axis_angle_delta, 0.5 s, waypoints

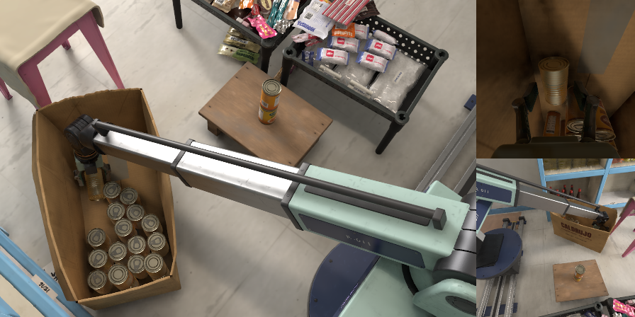R 891 198 63, -8 20 -98, -56 -82 -12, 65. Base. Camera 236 375 1484, 24 -33 -92, -77 -63 3

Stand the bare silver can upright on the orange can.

position: -0.3 0.6 -3.2
